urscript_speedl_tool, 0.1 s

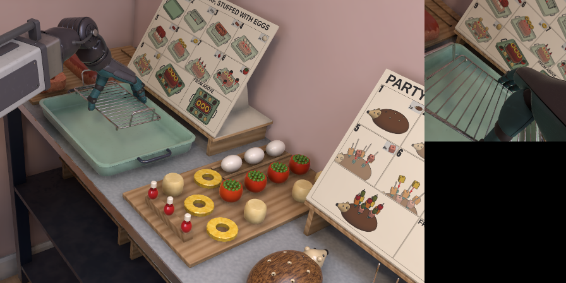R -167 645 1206, -2 100 1, 79 1 62, 93, tips 15 -17 119, 21 111 115, 4 112 119, -13 112 116, -29 103 98. Base. Camera 731, 6 52 85, 99 -12 0

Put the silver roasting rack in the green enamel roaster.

speedl(in_tool([-0.004, -0.002, 0.077, 0.00, 0.00, 0.00]), a=5)
rq_move(0)
set_thumb([-0.007, -0.028, 0.003])
set_index([0.005, 0.015, -0.009])
set_middle([0.000, 0.000, 0.000])
set_ring([0.000, 0.000, 0.000])
set_little([0.000, 0.000, 0.000])
set_base([0.000, 0.000, 0.00])
